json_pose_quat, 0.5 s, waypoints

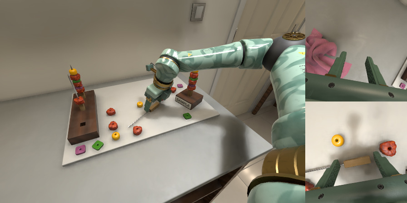R 537 -321 38, 31 6 -95, 21 -98 0, 76. L 598 325 250, 43 3 -90, 8 -100 1, 44. Base. Head -37 39. Camera 190 -52 401, 62 -47 -62, -61 -80 0
{"right": {"position": [0.537, -0.321, 0.038], "rotation": [0.016, -0.982, -0.105, -0.159], "gripper": 0.076}, "left": {"position": [0.598, 0.325, 0.250], "rotation": [0.006, -0.974, -0.042, -0.221], "gripper": 0.044}, "base": [0.000, 0.000, 0.000], "head": [-0.651, 0.673]}

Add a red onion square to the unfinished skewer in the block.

{"right": {"position": [0.537, -0.321, 0.081], "rotation": [0.016, -0.981, -0.104, -0.160]}}
